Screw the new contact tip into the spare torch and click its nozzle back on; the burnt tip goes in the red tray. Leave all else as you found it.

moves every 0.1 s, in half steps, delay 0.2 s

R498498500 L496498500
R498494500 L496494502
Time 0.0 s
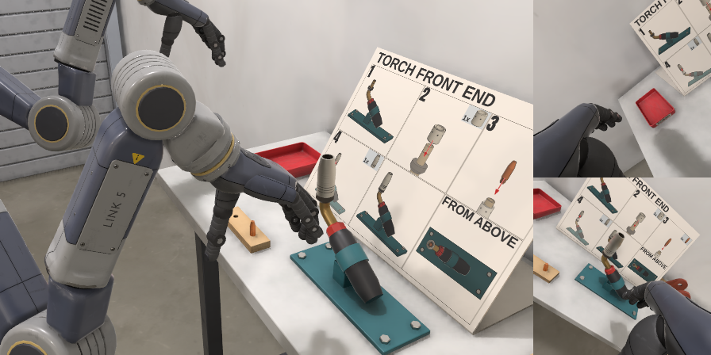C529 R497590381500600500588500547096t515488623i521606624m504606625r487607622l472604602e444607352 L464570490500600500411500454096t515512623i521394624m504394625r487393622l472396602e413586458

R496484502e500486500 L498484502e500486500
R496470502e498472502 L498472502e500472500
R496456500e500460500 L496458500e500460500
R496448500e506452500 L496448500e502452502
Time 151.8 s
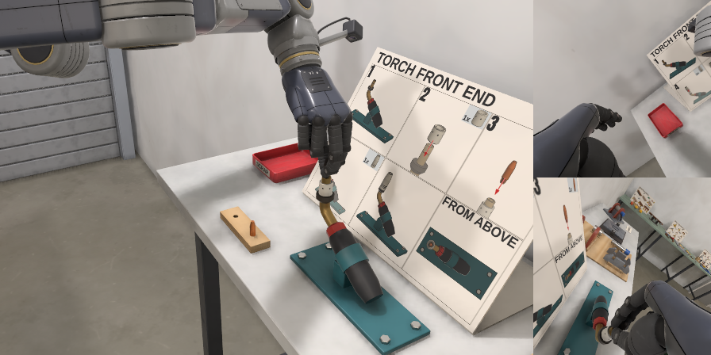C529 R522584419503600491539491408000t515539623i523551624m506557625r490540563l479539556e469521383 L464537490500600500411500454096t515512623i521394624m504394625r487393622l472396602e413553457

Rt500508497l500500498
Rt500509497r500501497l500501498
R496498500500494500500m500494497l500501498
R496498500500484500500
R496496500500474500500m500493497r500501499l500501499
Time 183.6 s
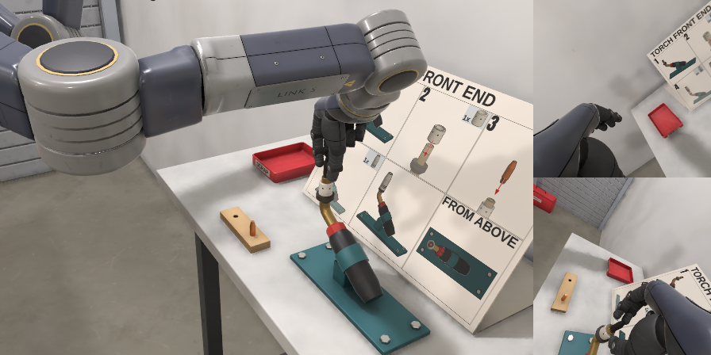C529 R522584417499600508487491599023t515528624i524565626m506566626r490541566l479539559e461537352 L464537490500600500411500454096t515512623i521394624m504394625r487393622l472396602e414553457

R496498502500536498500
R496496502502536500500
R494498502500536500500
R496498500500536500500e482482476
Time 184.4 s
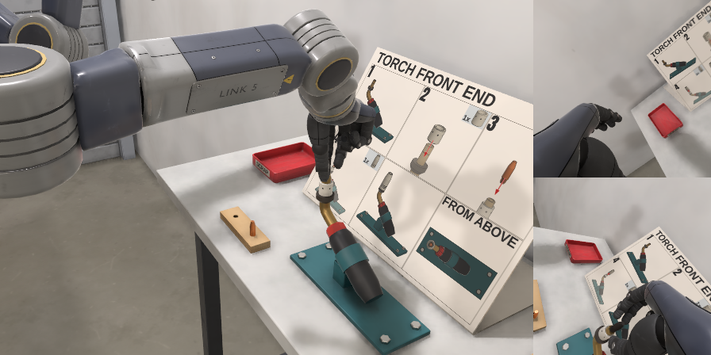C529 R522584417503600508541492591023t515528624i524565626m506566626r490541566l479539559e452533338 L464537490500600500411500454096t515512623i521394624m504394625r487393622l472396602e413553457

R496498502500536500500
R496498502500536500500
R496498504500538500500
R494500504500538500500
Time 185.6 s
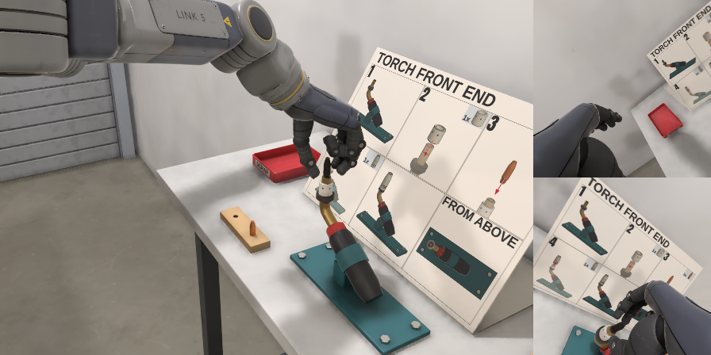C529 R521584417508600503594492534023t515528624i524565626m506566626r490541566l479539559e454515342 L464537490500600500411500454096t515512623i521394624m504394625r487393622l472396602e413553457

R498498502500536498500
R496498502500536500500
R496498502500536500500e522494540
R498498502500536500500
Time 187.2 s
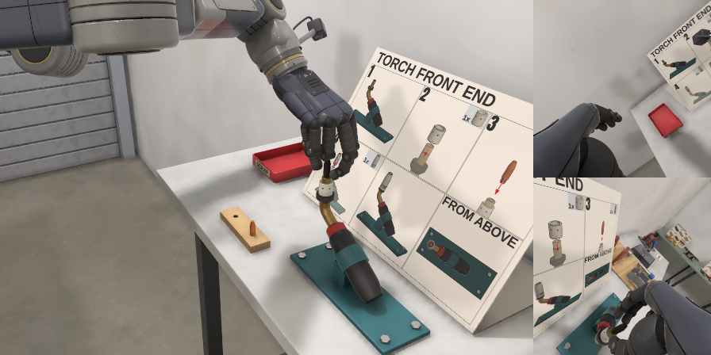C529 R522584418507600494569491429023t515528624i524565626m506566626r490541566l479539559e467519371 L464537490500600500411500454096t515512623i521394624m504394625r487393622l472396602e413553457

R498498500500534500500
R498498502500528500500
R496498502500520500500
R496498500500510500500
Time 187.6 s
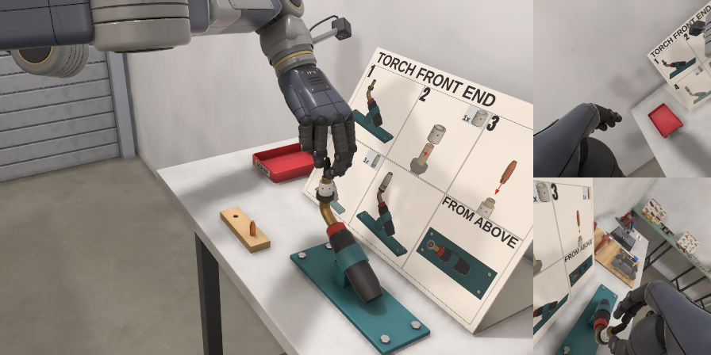C529 R522584418504600492548491412023t515528624i524565626m506566626r490541566l479539559e469521379 L464537490500600500411500454096t515512623i521394624m504394625r487393622l472396602e414553457

hold
hold
Rt500504500i500495500m500495500
Rt500505500i500494500m500494500
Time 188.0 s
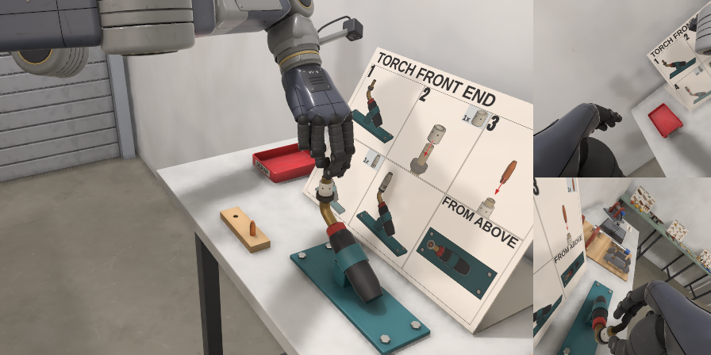C529 R521584418503600492539492408023t515528624i524565626m506566626r490541566l479539559e469522381 L464537490500600500411500454096t515512623i521394624m504394625r487393622l472396602e414553457

Rt500505500i500494500m500494500
Rt500505500i500493500m500494500
R496498500t500505500i500494500m500494500
Rt500505500i500493500m500494500
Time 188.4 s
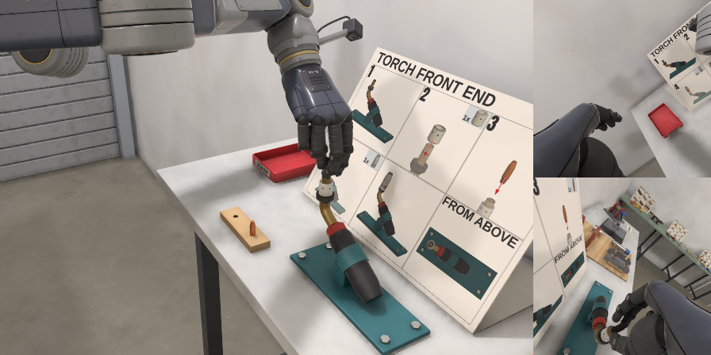C529 R522584418503600492539491408012t515533624i524559626m506560626r490541566l479539559e469522382 L464537490500600500411500454096t515512623i521394624m504394625r487393622l472396602e414553457

Rt500505500i500494499m500494499
Rt500501499i500498499m500498499
Rt501507497i499497498m500496497r500500499
Rt501512495i499496498m500494496r500500497l500500498
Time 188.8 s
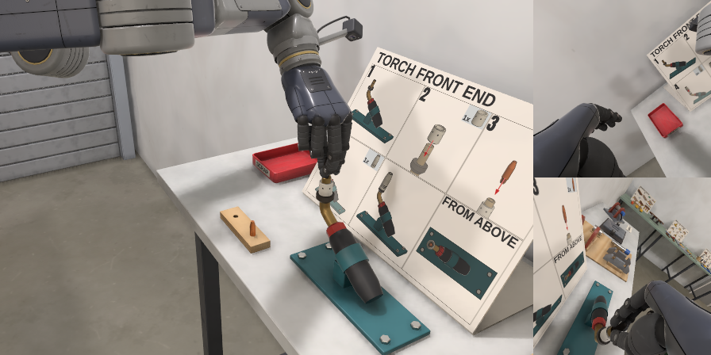C529 R521584418503600492539491408002t515536625i524552626m506555626r490541566l479539559e469522381 L464537490500600500411500454096t515512623i521394624m504394625r487393622l472396602e414553457

R496498502t501510497l501500497
Ri499497499r500500497
Rr500500497l501501497
hold
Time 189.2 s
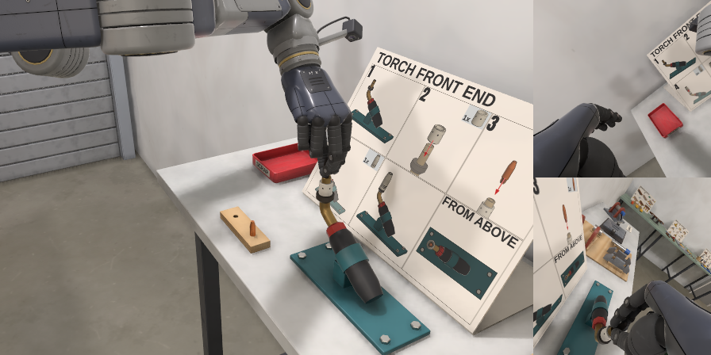C529 R521584418503600492539491408000t515538624i524551625m506555625r490541563l479539557e469522381 L464537490500600500411500454096t515512623i521394624m504394625r487393622l472396602e414553457

Rr500500497l500500498
Rr499500497l500500498
hold
R496498502500494500500r500501497l500501498
R496498502500484500500
R496498502500474498500
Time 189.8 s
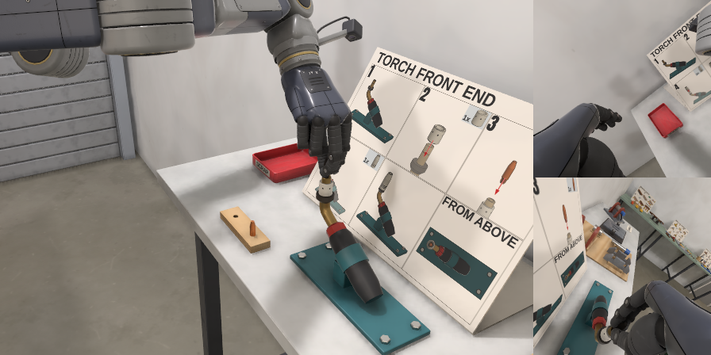C529 R521584418503600492539491408000t516538624i524552625m507555625r490540559l479540553e469522381 L464537490500600500411500454096t515512623i521394624m504394625r487393622l472396602e414553457

R496498500500468498500t500508497r499501499l500501499
R496498500500464500500e494486468
R496498500500464500500
R496498500500464500500
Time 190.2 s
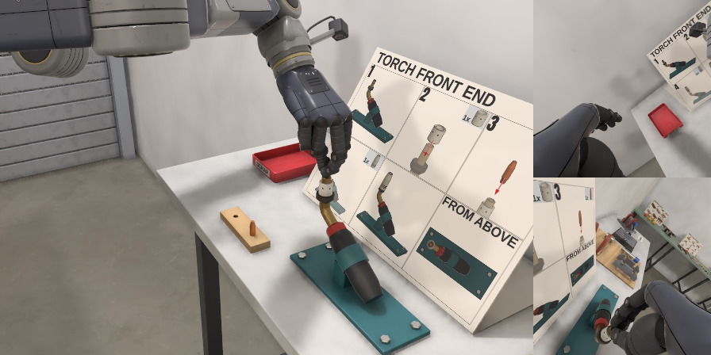C529 R521584418505600493555491417000t516538624i524552625m506555625r490541557l479540552e468521376 L464537490500600500411500454096t515512623i521394624m504394625r487393622l472396602e414553457

R496496500500464500500
R496496500500464500500
R498498500500464500500e488486466
R498496500500464500500
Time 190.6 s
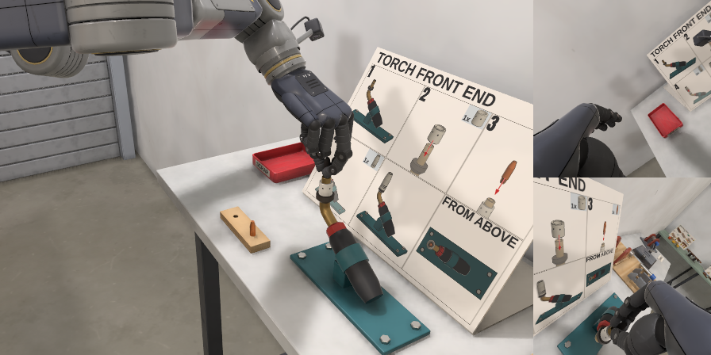C529 R521584418507600494576491435000t516538624i524552625m506554625r490542556l478541551e467519368 L464537490500600500411500454096t515512623i521394624m504394625r487393622l472396602e413553457

R496496500500464500500
R496496500500464500500
R496496500500464498500t498509497m499496498r500501499l500501500
R496496498500464498500
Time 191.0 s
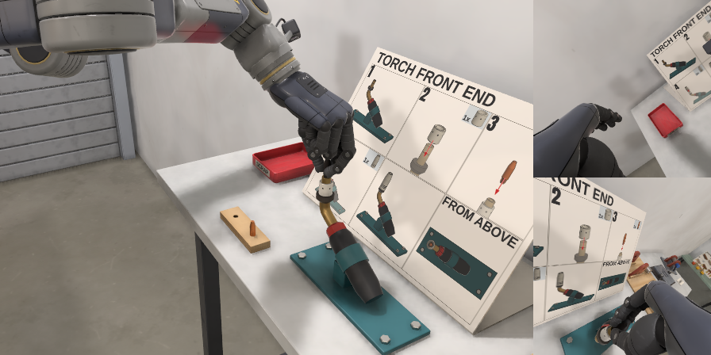C529 R521584418508600496591491458000t516538624i524552625m506554625r490542556l478541551e464516360 L464537490500600500411500454096t515512623i521394624m504394625r487393622l472396602e413553457

R496496498500464500500e482494466
R498496498500464500500
R498496498500464500500t498511496m500494497
R498496498500464500500t498512496i499495498
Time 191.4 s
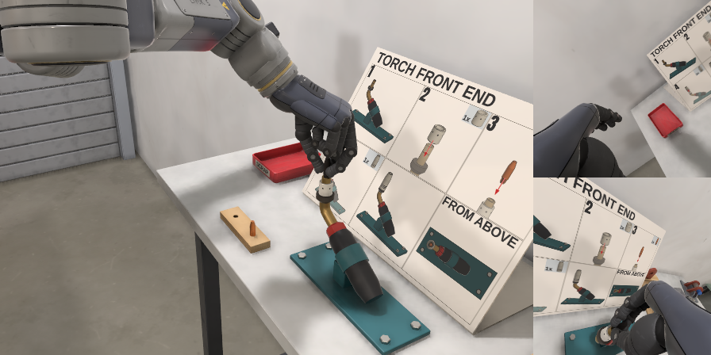C529 R521584418509600498598491485000t516538624i524552625m506554625r490543556l478542551e460516352 L464537490500600500411500454096t515512623i521394624m504394625r487393622l472396602e413553457

R498496498500464500500e482500472
R498496498500464500500
R500496498500466500500t498512495m500494497
R500496498502466500500
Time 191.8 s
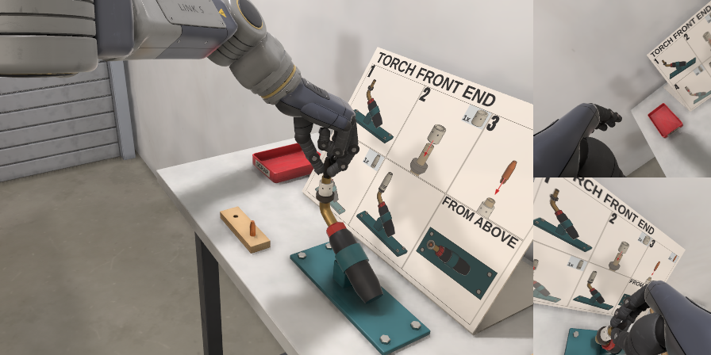C529 R521584418509600501599491513000t516538624i524551625m506554625r490543556l478542551e456516345 L464537490500600500411500454096t515512623i521394624m504394625r487393622l472396602e413553457

R498496498502464500500e486502482
R500496498500464500500
R500496498500464500500
R500496498500464500500
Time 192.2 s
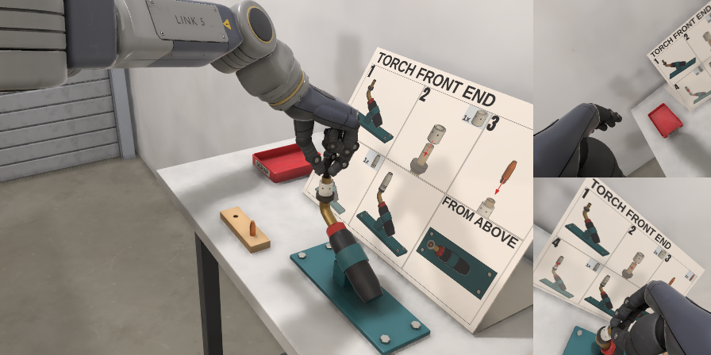C529 R521584418508600503592491539000t516539623i524551625m506554625r490543556l478542551e452517340 L464537490500600500411500454096t515512623i521394624m504394625r487393622l472396602e413553457

R500496498500464500500
R500496498500464500500e496532490
R500496498500464500500
R500496498500464500500
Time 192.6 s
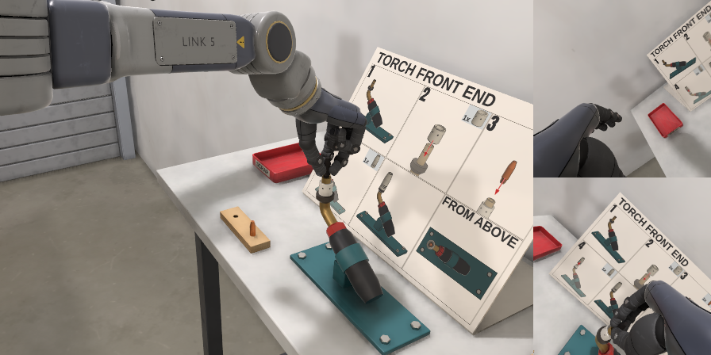C529 R521584418507600505577492563000t516539623i524551625m506554625r490543556l478542551e451521337 L464537490500600500411500454096t515512623i521394624m504394625r487393622l472396602e414553457

R500496498502464500500
R500494498502464500500t497512496i499497499
R500494500500464500500e510528514
R500496500500464500500
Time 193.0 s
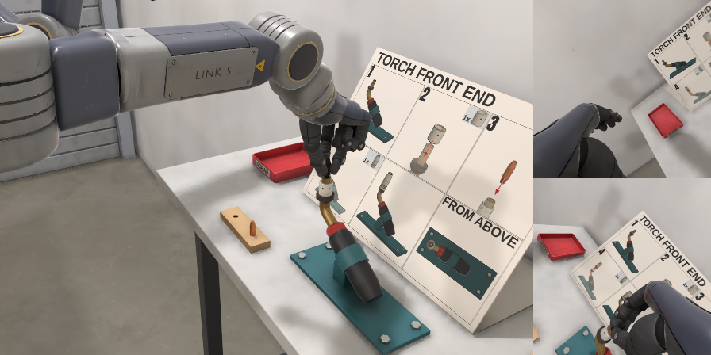C529 R521584417505600507557491582000t516539623i524551625m506554625r490543556l478542551e451530336 L464537490500600500411500454096t515512623i521394624m504394625r487393622l472396602e413553457

R500496502500464502500
R500496502500464502500
R500496500500464500500
R500496500500464500500
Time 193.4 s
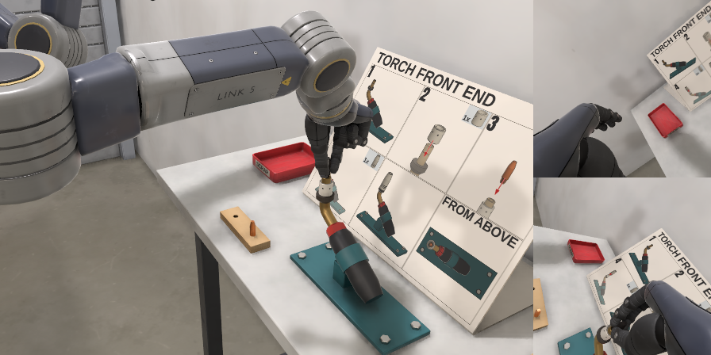C529 R521584417503600508533492594000t516539624i524552625m506554625r490543556l478542551e453535339 L464537490500600500411500454096t515512623i521394624m504394625r487393622l472396602e413553457

R502496502500464500500t496511496i498495498m500493497
R502496502500464502500e530496544
R502496502500462502500
R502496502500462500500
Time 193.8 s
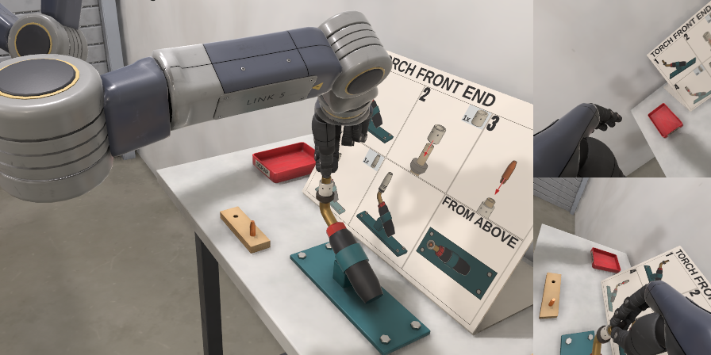C529 R521584417501600508506492599000t516539624i524552625m506554625r490543556l478542551e457538346 L464537490500600500411500454096t515512623i521394624m504394625r487393622l472396602e413553457

R502494502500466500500
R500496504500472500500
R500496504500480500500
R500496504500488500500
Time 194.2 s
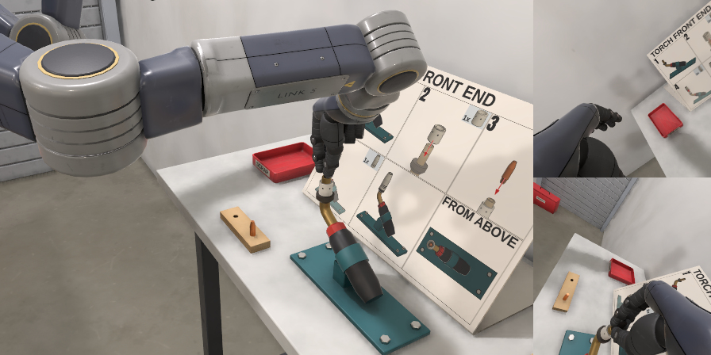C529 R521584417498600508479492597000t516540624i524553625m506555626r490543556l478542551e462537355 L464537490500600500411500454096t515512623i521394624m504394625r487393622l472396602e414553457

hold
hold
Rt497508497i499496499m499494497
Rt499503499i500499499m500498499
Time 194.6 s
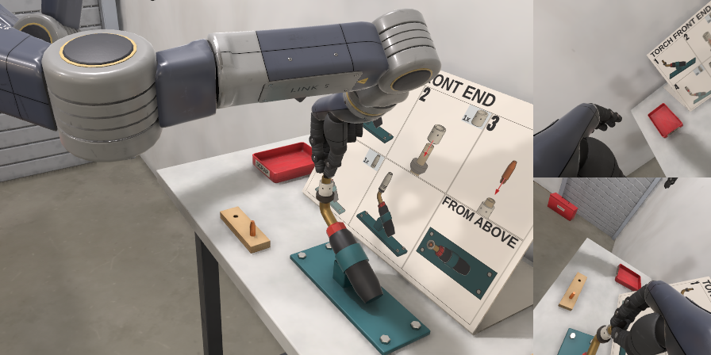C529 R521584417498600508469492595000t516540624i524553626m506555626r490543556l478542551e464537359 L464537490500600500411500454096t515512623i521394624m504394625r487393622l472396602e414553457

Rt500499500i500501500m500501500
Rt500498500i500502500m500502500
R498496504t500497500i500503500m500503500
Rt500496500i500504500m500504500
Rt500490500i500511499m500509500r500499504l501498503
Rt499493501i499511499l500499503
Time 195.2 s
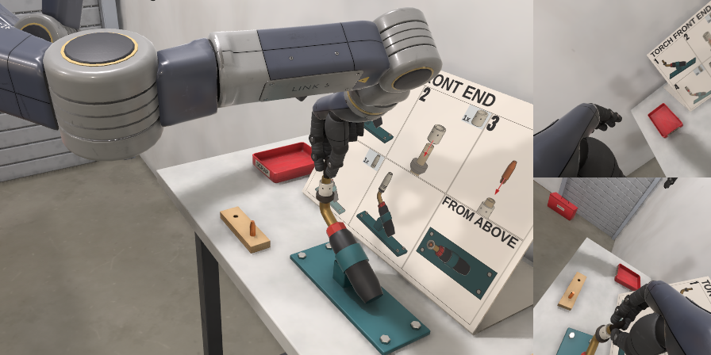C529 R522584417498600508469492595005t516537624i525557626m506557626r490543556l478542551e464537360 L464537490500600500411500454096t515512623i521394624m504394625r487393622l472396602e414553457

Rt499495500i499507499r500498507l500499504
Ri499501500r500500504l500499502
Rt500499500r500500504l501498504
Rr500500502
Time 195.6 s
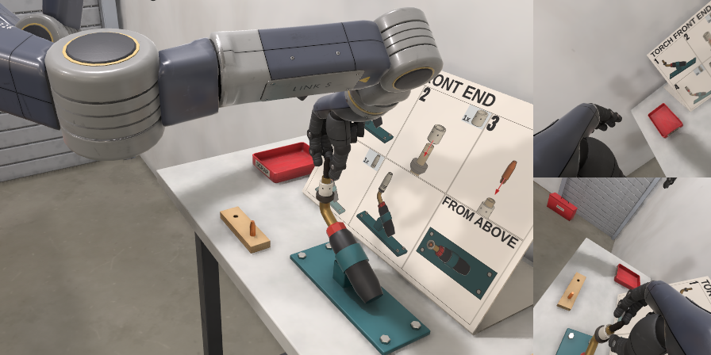C529 R522584417498600508469492595022t515529624i524567625m506566626r490541561l478541555e464537360 L464537490500600500411500454096t515512623i521394624m504394625r487393622l472396602e414553457

R496498502500502500500r500500502l501499503
R496498500500508500500r500500502
R496498500500516500500
R494500500500526500500r500499501l500500501e486502468
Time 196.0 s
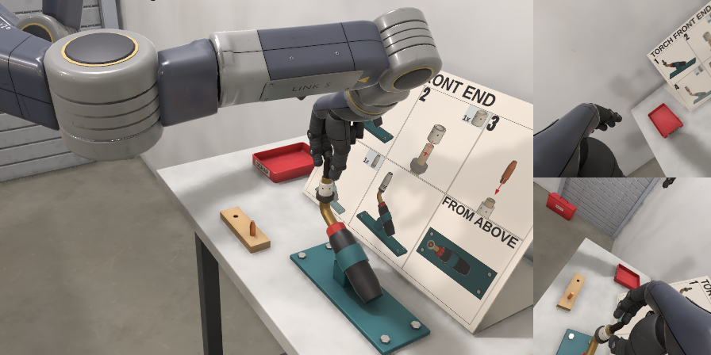C529 R522584417498600508470492595023t515528624i524566625m506566626r490541565l479539558e464537359 L464537490500600500411500454096t515512623i521394624m504394625r487393622l472396602e414553457

R494500502500532500500
R494498502500536500500
R494496500500536500500
R496496500502536498500e480496464
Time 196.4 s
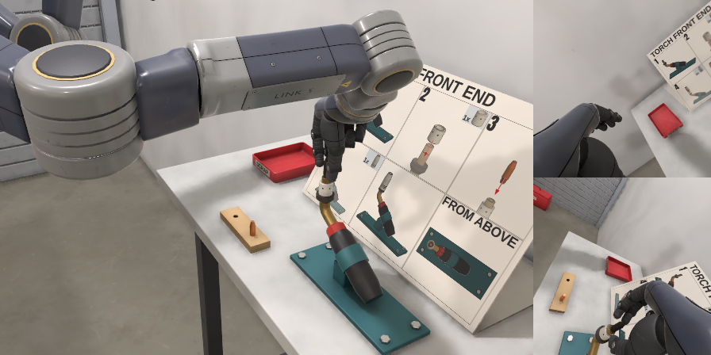C529 R522584417499600508491492599023t515528624i524566625m506566626r490540566l479539559e461537352 L464537490500600500411500454096t515512623i521394624m504394625r487393622l472396602e413553457

R496498500502536498500
R494498500500536500500
R494498500500536500500
R496498500500536500500
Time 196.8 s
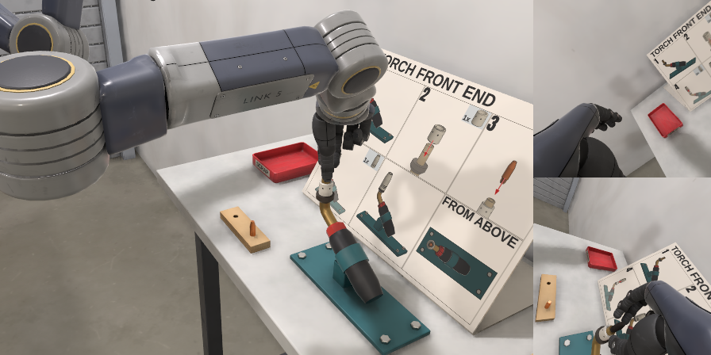C529 R522584417501600509515491599023t515528624i524566625m506566626r490540566l479539560e456537344 L464537490500600500411500454096t515512623i521394624m504394625r487393622l472396602e414553457

R496498502500536500500e488476482
R494498502500536498500
R494498502500536498500
R496498502500536500500
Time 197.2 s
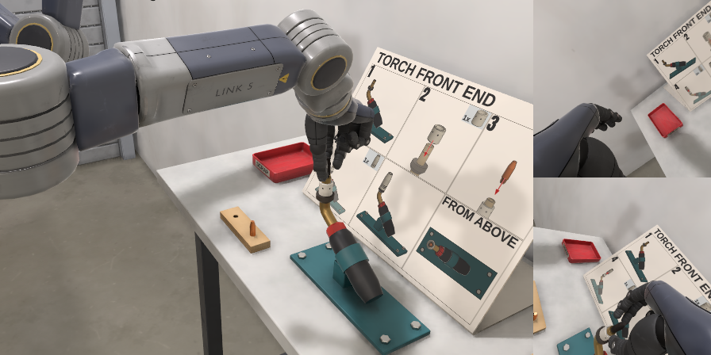C529 R521584417504600508544491589023t515528624i524566625m506566626r490540566l479539560e452534338 L464537490500600500411500454096t515512623i521394624m504394625r487393622l472396602e414553457

R496498504500536500500
R496498504500538500500e502448506
R498498502500538500500
R498498502500536500500
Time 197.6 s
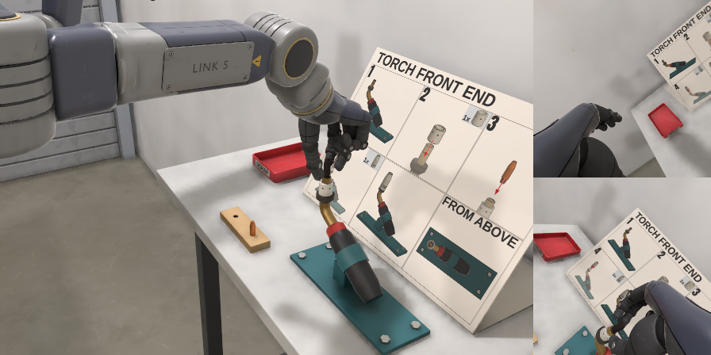C529 R521584417506600506564491576023t515528624i524566625m506566626r490540566l479539560e450526336 L464537490500600500411500454096t515512623i521394624m504394625r487393622l472396602e414553457

R496498502500536500500
R496498502500536500500
R496498502500536500500e512496516
R496498502500538500500
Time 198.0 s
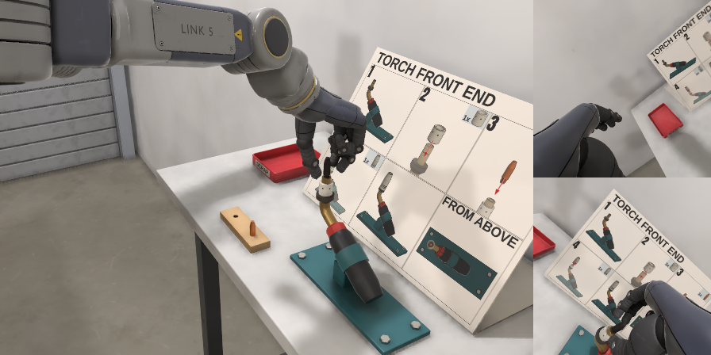C529 R521584418507600504583491556023t515528624i524566625m506566626r490540566l479539560e451515339 L464537490500600500411500454096t515512623i521394624m504394625r487393622l472396602e413553457

R498498502500538500500
R498498504500536500500
R498498504500536500500
R496496502500536498500e520512526
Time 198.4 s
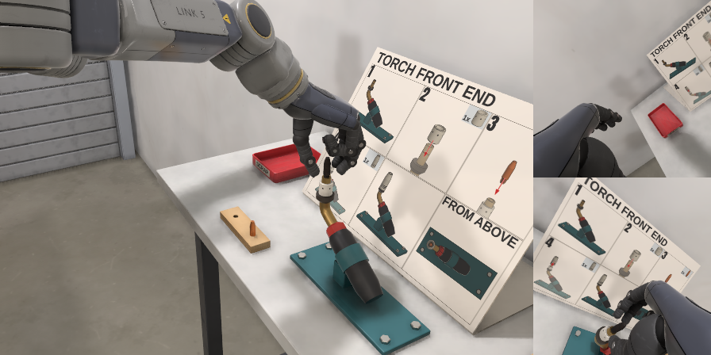C529 R521584418508600502596492527023t515528624i524566625m506566626r490540566l479539560e454514342 L464537490500600500411500454096t515512623i521394624m504394625r487393622l472396602e413553457

R496496502500536498500
R496500500500536500500
R498500502500536500500
R498500502500536500500
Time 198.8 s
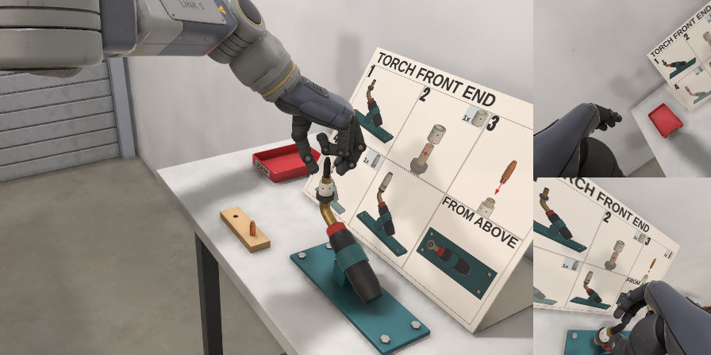C529 R521584418509600500600491500023t515528624i524566625m506566626r490540566l479539560e457515347 L464537490500600500411500454096t515512623i521394624m504394625r487393622l472396602e414553457

R498500502500536500500
R498498502498536500500e520500542
R498496502498536500500
R498496502500536500500
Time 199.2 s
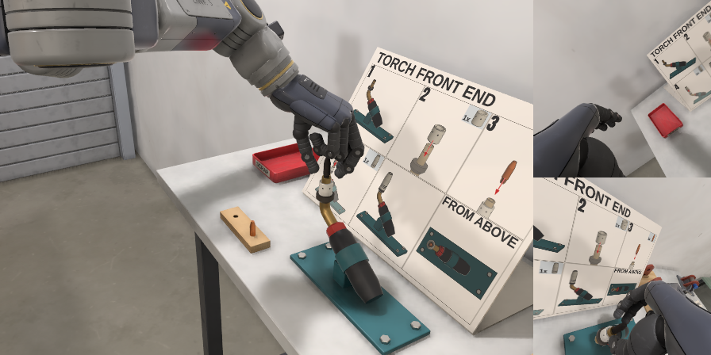C529 R521584418509600498596491473023t515528624i524566625m506566626r490540566l479539560e461517354 L464537490500600500411500454096t515512623i521394624m504394625r487393622l472396602e414553457

R496500502500536500500
R498500502500536500500
R498498502500536500500e514502544
R496498502498536500500
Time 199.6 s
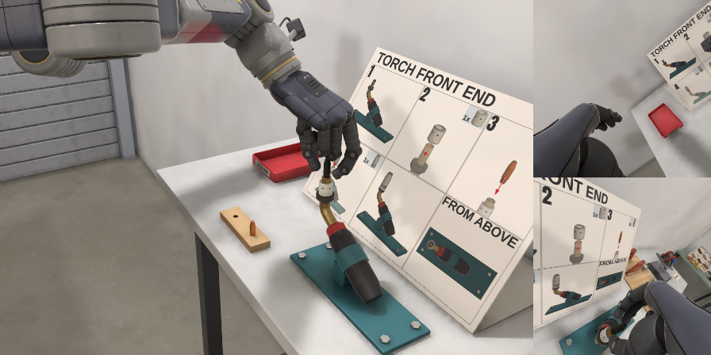C529 R521584418508600496586491450023t515528624i524566625m506566626r490540566l479539560e465518362 L464537490500600500411500454096t515512623i521394624m504394625r487393622l472396602e414553457

R496498502498536500500
R498500502500536500500
R498500502500536500500
R498498502500536500500
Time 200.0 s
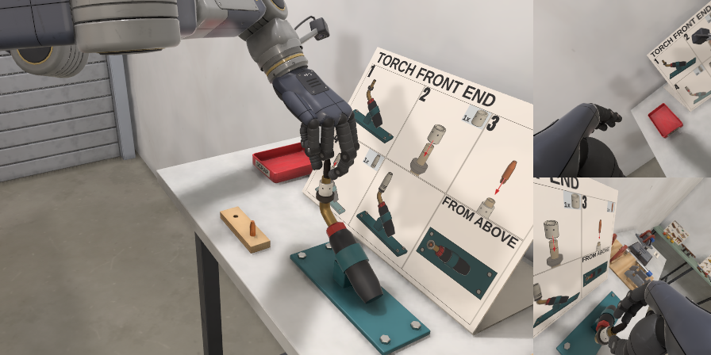C529 R521584418506600493567491426023t515528624i524566625m506566626r490540566l479539560e467519371 L464537490500600500411500454096t515512623i521394624m504394625r487393622l472396602e414553457

R498498502500534500500
R498498502500528500500
R496498502500520500500e502500526
R496498500500510500500
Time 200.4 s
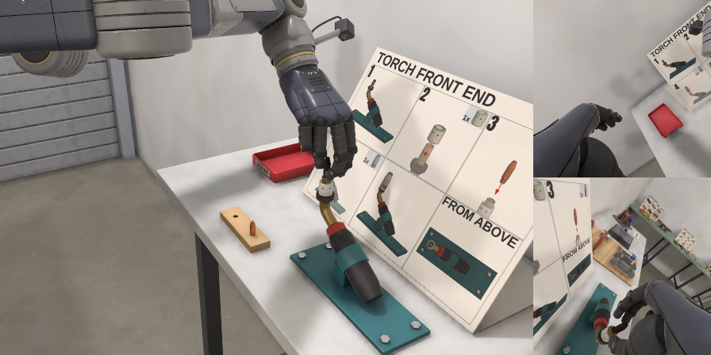C529 R522584418504600492548491412023t515528624i524566625m506566626r490540566l479539560e469522379 L464537490500600500411500454096t515512623i521394624m504394625r487393622l472396602e413553457

hold
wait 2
Rt500505500i500496500m500494499
R496496500
Rt500505500i500496500m500494500
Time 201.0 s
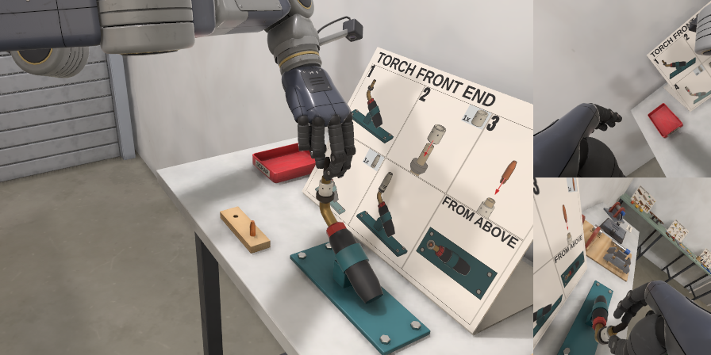C529 R521584418503600492539492408023t515528624i524566625m506566626r490540566l479539560e469522382 L464537490500600500411500454096t515512623i521394624m504394625r487393622l472396602e413553457

R496498500t500504500i500496500m500495500
Rt500504500i500496500m500495500
Rt500504500i500496500m500495500
Rt500504500i500495500m500495500
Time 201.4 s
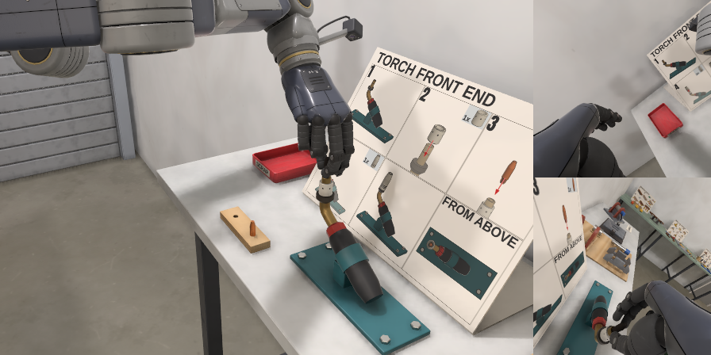C529 R521584418503600492539491408011t515534624i524561625m506559625r490540566l479539560e469522381 L464537490500600500411500454096t515512623i521394624m504394625r487393622l472396602e413553457

Rt499500500i500495500m500500499
R496498502500494498500i500495500m500501499
R496498502500484498500t500499499i500495500
R498498500500474500500t501507498i499499499m500495499
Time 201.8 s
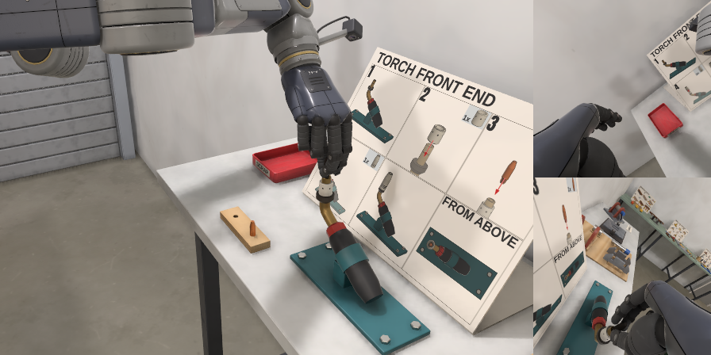C529 R521584418503600492539491408004t515536625i524556625m506555626r490540566l479539560e469522381 L464537490500600500411500454096t515512623i521394624m504394625r487393622l472396602e413553457

R496498500500468500500t501512497i499497498m500493498r500500497l501501498
R496498500500464500500t501512497i499498498
R496496500500464500500r500500497l501501497
R496496500500464500500t500509497r500500497l501500497
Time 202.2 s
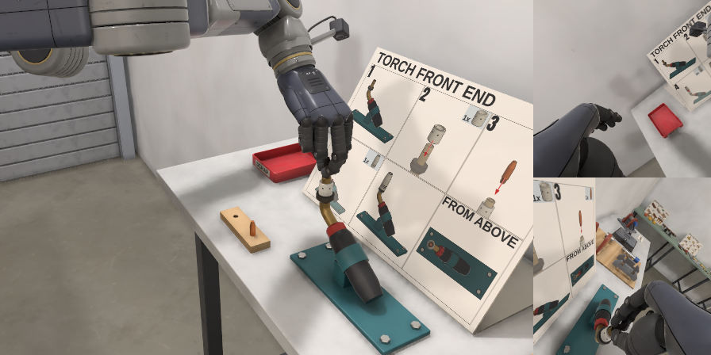C529 R521584418505600493555491417001t515538624i523553625m506555625r490540565l479539559e468521376 L464537490500600500411500454096t515512623i521394624m504394625r487393622l472396602e413553457

R496498500500464500500m499494497e490486466
R496496498500464500500t499509497r500500497l500500498
R498496498500464500500
R498496498500464498500t500510497r500501497l500500498
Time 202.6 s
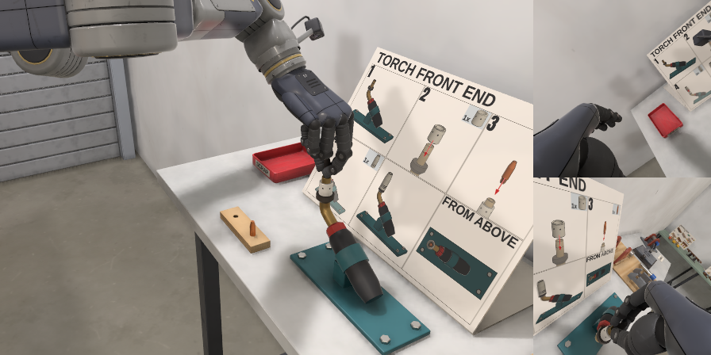C529 R521584418507600494576491435000t516538624i524553625m506555625r490540561l479539555e467519368 L464537490500600500411500454096t515512623i521394624m504394625r487393622l472396602e414553457

R496496498500464498500t500512496i499496499l500501498
R498496498500464500500t500513495i499496498m500493497r500501497l500501498e486490468
R498496498500464500500t500514495l500501498
R498496498500464500500r500501498
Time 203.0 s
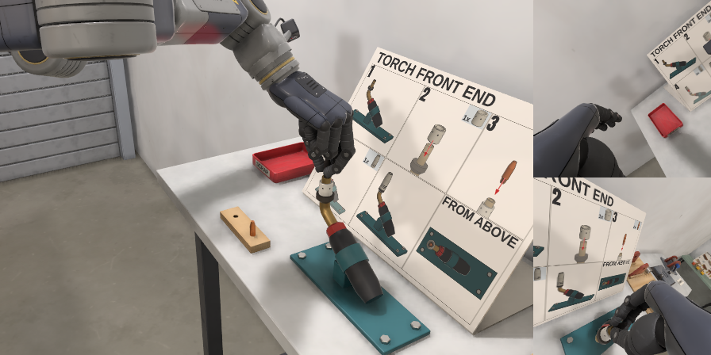C529 R521584418508600496589491456000t517539624i524553625m505554625r490540559l479540554e464517360 L464537490500600500411500454096t515512623i521394624m504394625r487393622l472396602e414553457

R498496498500464500500l500501499
R498496498500464498500
R500496498500464498500t499513495r499502499e482498470
R500496498502466500500
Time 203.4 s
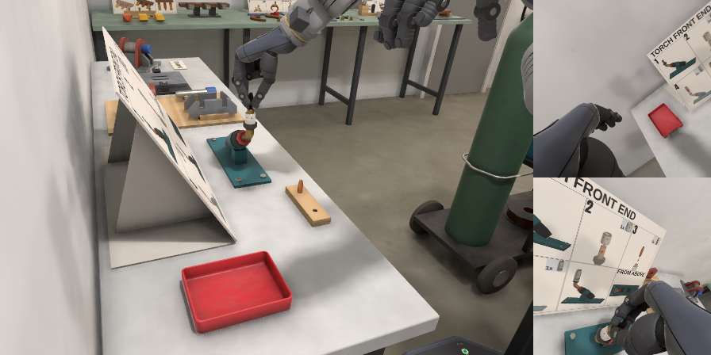C530 R497563429492600503404492528000t518539624i524553624m506553625r490542556l478541551e566495487 L543516350500600500594500533096t515512623i521394624m504394625r487393622l472396602e597532376

R500496502498466500500
R500498502500464500500
R500496502500464500500e519500520
R500496502500464500500
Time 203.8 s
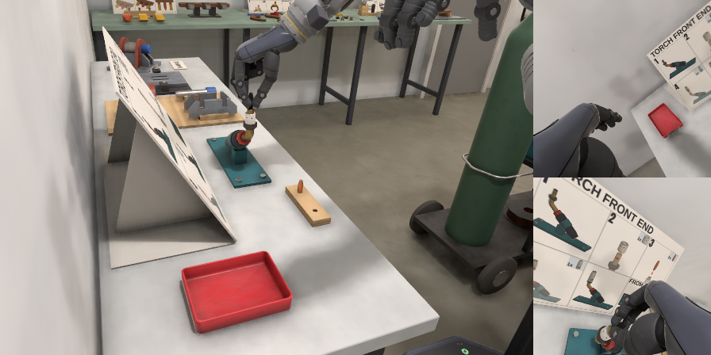C530 R497563430491600500400491502000t518539624i524553624m506553625r490543556l478542551e571495493 L543516350500600500594500533096t515512623i521394624m504394625r487393622l472396602e597532376

R500496500500464500500
R500496500498464500500
R500496502498464500500e510510511
R500496502500464500500
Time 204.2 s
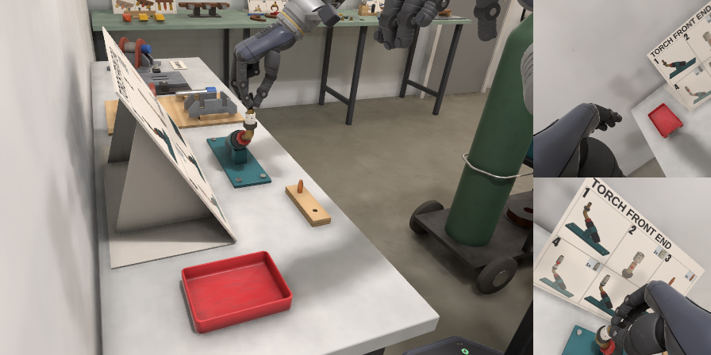C530 R497563430492600498404492474000t519540624i524553624m506552625r490543556l478542551e575496497 L543516350500600500594500533096t515512623i521394624m504394625r487393622l472396602e597532376

R500496502500464502500
R500496502498464500500
R498496502498464500500
R500496500500464500500
